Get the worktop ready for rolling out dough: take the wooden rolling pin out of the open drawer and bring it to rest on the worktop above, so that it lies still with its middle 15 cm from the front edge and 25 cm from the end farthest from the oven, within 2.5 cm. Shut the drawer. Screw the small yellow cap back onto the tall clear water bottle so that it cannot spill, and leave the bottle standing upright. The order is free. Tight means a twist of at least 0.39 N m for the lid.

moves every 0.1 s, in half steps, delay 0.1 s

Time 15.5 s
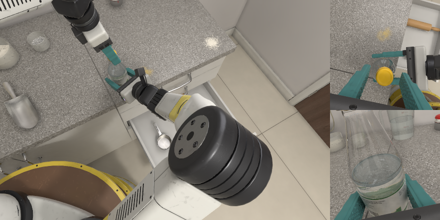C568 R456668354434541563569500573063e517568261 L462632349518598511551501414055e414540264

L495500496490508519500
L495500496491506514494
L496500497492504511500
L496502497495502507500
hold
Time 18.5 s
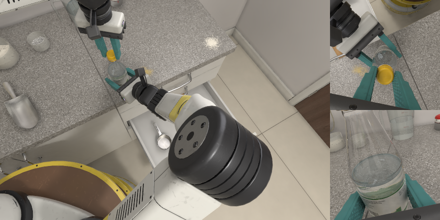C568 R456668354434541563569500573063e517569261 L461633349499600500403499526030e410546279

L498502496497604499500
L498502496497602499500
L498502496497602499500
L498502496497604499500
L498502496497604499500
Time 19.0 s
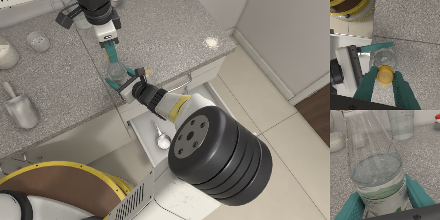C568 R456668354434541563569500573063e517568261 L461633349500600500470499595030e405547282

L496502497497604499500
L496502497497602499500
L496502497497598499500
L498502496498594501500
L496502497498582501500
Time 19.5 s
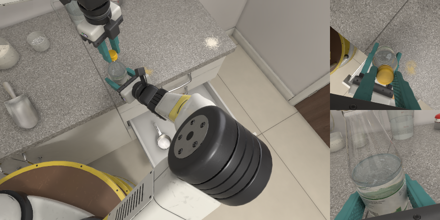C568 R456668354434541563569501572063e517568261 L461633349500600500555500584030e400548286

L496502497498568501500
L495502496498556501500
L495502496498546501500
L496502497500536500500
L496502497500530500500
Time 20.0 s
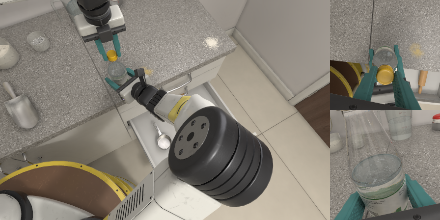C568 R456668354435541564570500571062e517568261 L461633349501600499593500536031e397549289

hold
L498502496499508503500
hold
hold
L496502497500516500500
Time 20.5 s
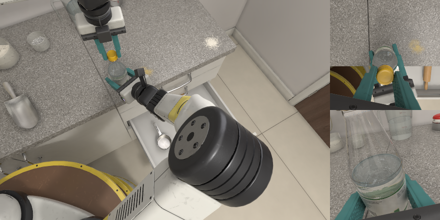C568 R456668354435541564570500571062e517568261 L461633349500600499596500528030e397550290

L496502497500526500500
L496502497500532500500
L496502497500534500500
L496502497500532500500
L499502498500528500500
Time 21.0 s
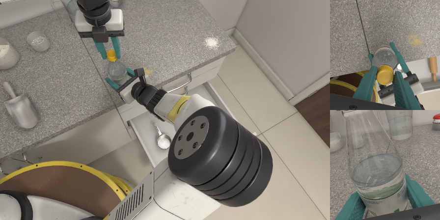C568 R456668354435541564570500571062e517568261 L461633349500600500600500508031e396550290

L499502498500522500500
L498502496500518500500
hold
hold
L496502497500506500530
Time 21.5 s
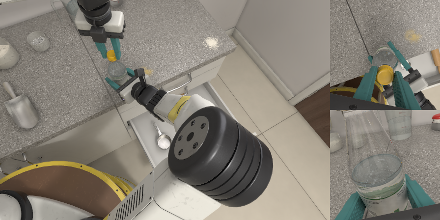C568 R456668354436541564571500571062e517568261 L461633349500600500600500493030e395551291

hold
hold
hold
hold
hold
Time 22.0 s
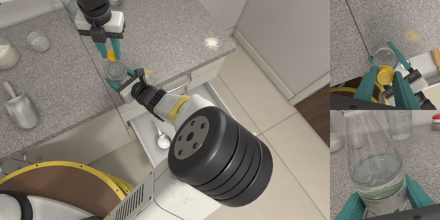C568 R456668354436541564571500571061e517568261 L461633349500600500600500492030e395551291

hold
hold
R497498499500500500540 L499498498500500500500
R497498499500500500540
R497498499500500500540
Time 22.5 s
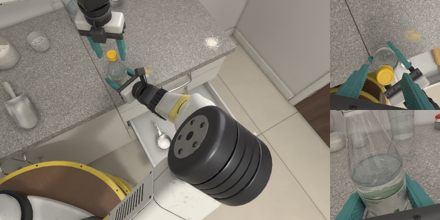C568 R456668354434542562569500573061e517568261 L461634349500600500600500491060e395551291

R497498499500500500540
R499498498502500499540
R498500496502500499534
hold
hold
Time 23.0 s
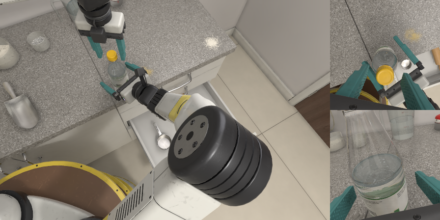C568 R456668354434541563569500573110e517568261 L461634349500600499600500491060e395551291

hold
hold
R511490487 L496480497504500498500
R526482473 L493460495508500494507
R543474457 L481448481515500490500
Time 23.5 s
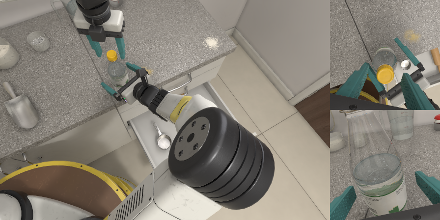C568 R458666352434541563569499573110e517568260 L461631349501600501600499491060e395550290

R558472452499502498500 L465446468520500487520
R571492463495504496500 L450454461523500484500
R577516480494506492500 L443470455525500483518
R582532493492508489500 L440482454525500483500
R583540500491510487500 L438484451524500485512
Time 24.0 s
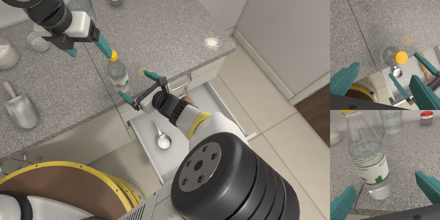C568 R476666343438547564572499570110e518561250 L449620339515596522599487489093e380536266

R583546504491510487500 L437484449524500485500
R581550505490510485500 L438484451523500484505
R581554505490512485500 L444484457521500484500
R581558503493512486500 L452486464519500488500
R578564502493510486500 L466490473514500493500
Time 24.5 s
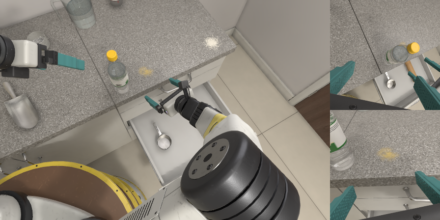C568 R500680344451559564578496563110e521565252 L433616327529586543596475485110e371530228

R574568500491510487497 L477494482507500496500
R570572500492508489500 L488498490
R566576497494508489496 L495500496500500500500
R563580495494508489506
R557580493495506491500
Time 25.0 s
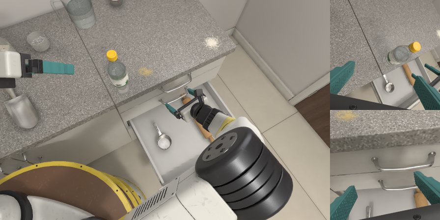C568 R520700344463568563582491557106e528577257 L429615324532582547595473484110e369532217

R553582493496506493500 L497498499
R553584493496506493496
R553584493495506491500
R553584493495506491500
R553584493495506491500
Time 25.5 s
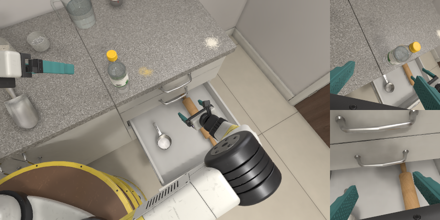C568 R536724342471574561583488554102e536596261 L429615324531582547595473484110e369532217

R553584493496506493500
R553582493496506493500
R553582493495506491497
R551580494495506491500
R546572494496506493507
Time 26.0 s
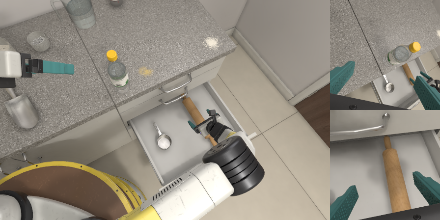C568 R551748341479578559585485550102e539617264 L429615324531582547595473484110e369532217

R536554495497506495500
R523536497
R511516499
hold
R499498498499500498500
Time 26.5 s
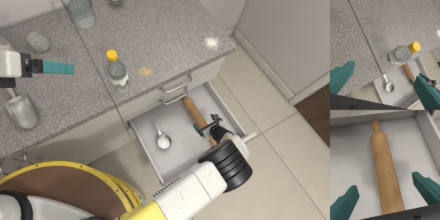C568 R558760340482579558586484548099e539631266 L429615324531582547595473484110e369532217

hold
hold
hold
R496510509502500499503
R492524520501500497495
R487542532
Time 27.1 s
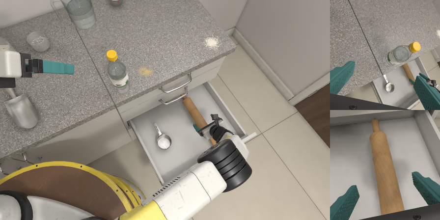C568 R558761341483580558586483548099e539632266 L429615324531582547595473484110e369532217

R486554543500502500486
R486562548
R486562546501500497493
R487550536501500497500
R490536528502502499492
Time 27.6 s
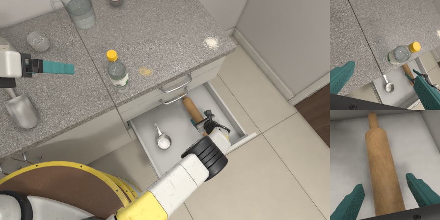C568 R555776352483580558586483549078e530652273 L429615324531582547595473484110e369532217

R493524522
R496518513
R497508506
hold
hold
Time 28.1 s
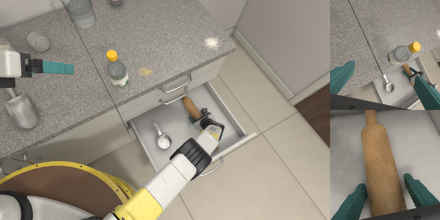C568 R553784357484580558586483548070e523664275 L429615324531582547595473484110e369532217

R500496500500500500460
R500496500500500500460
R497498499500500500460
hold
R499498498501500497460
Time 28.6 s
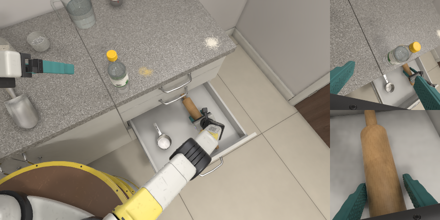C568 R553784358483580558586483548056e523664275 L429615324531582547595473484110e369532217

R499498498501500497490
R499498498500500500490
R499498498500500500490
hold
hold
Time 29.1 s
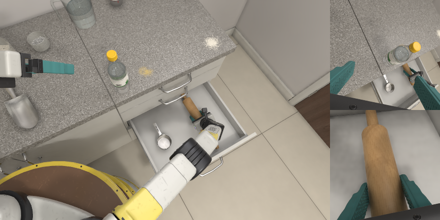C568 R553784358484580558586482548055e523664275 L429615324531582547595473484110e369532217

hold
hold
R499486498494500497500
R501474497486500494500
R502454495478500489500
R506438486474500484500
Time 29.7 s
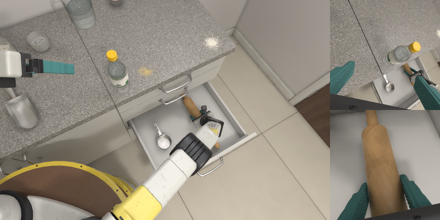C568 R553781357487584552586483549055e523659277 L429615324531582547595473484110e369532217

R519432467475504486500
R530434449479508490500
R539438432488512495500
R542438424495514498500
R537428429498518501500
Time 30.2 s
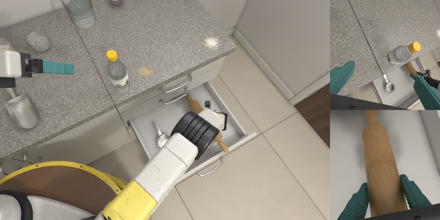C568 R561765344498593537588483545055e522633285 L429615324531583547595473484110e369532217

R526410446501520502500
R508396469504520503500
R496390484506520503500
R491388491507520505500e490402476
R490386494507520505500e482406478
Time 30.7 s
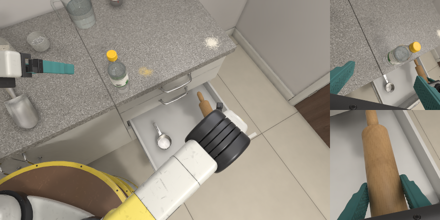C568 R565743334504592540594484529055e528605275 L429615324531583547595473484110e369532217

R488386495509520504500e475408477
R488386495509520504500e469412475
R488388495506520503500e463414476
R489388497506520503500e457418477
R487388498509520504500e449422479
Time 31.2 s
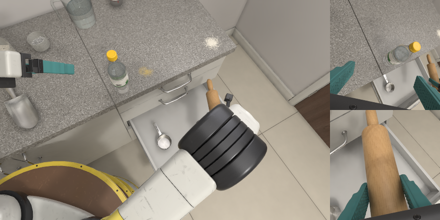C568 R562710332509589546599487506055e522579267 L429615324531583547595473484110e369532217

R484388504509520504500e442426483
R478390514507518505500
R473394525507518505500
R464404544508518503500
R456418559508516503500
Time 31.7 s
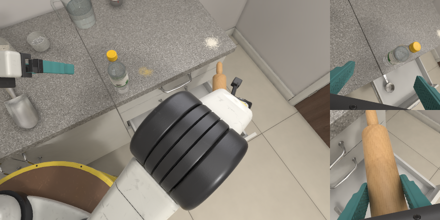C568 R558685335514586550599491488055e506559262 L429615324531583547595473484110e369532217

R451436571506512503500
R448452581506510503500
R446468587504508503500
R447480589503504501500
R446488591504502500500
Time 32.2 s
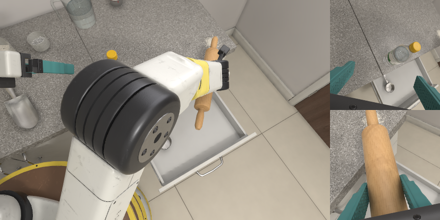C568 R543669358517583552597495476055e487556270 L429615324531582547595473484110e369532217

R446492591505502502500
R445492589504502503500
R447492589503504501500
R446492591
R446494591503502501500
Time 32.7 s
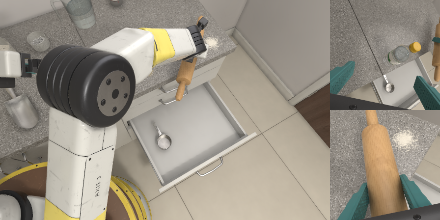C568 R529668384517582554596498473055e472566285 L429615324531582547595473484110e369532217

R447494589505502502500
R449498585505502502500
R459512569
R470530550503502501500
R485536528
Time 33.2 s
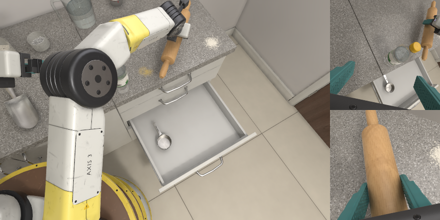C568 R516671407517582555596499471055e461583298 L429615324531582547595473484110e369532217

R496532509
R501518497
R500502496
hold
hold
